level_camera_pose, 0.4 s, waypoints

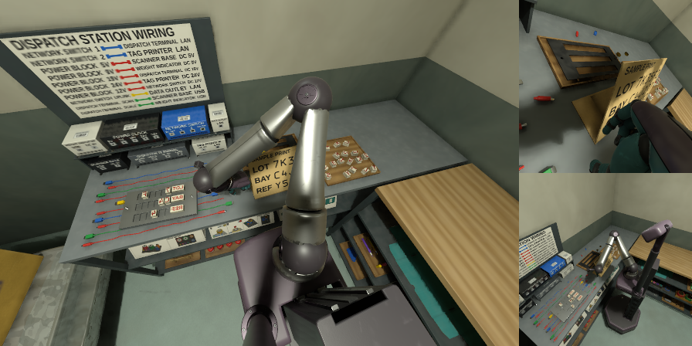R -87 646 363, 2 100 -2, 69 0 72, 25, tips 15 19 124, 15 75 126, 6 43 74, -10 40 66, -21 39 60. Base. Camera 772, 0 83 57, 100 0 0
R478661341502600498569500572025t500500500i500500500m500500500r500500500l500500500 B500500500

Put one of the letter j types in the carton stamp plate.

R524661349500600498595500532025r500500499
